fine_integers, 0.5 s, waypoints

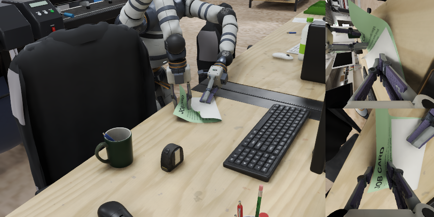R 388 -378 37, 8 4 -100, 83 56 9, 36. L 425 -263 17, 10 -89 -44, -5 43 -90, 0. Camera 982 -1301 594, -53 71 -46, 81 58 -4
38757,-37827,3714,14510,27322,1147,3613,42532,-26299,1702,-1442,26119,-16359,0

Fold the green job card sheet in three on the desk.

38369,-38115,1890,15042,28406,-2334,3560,42464,-26281,1183,-1537,26375,-16158,0
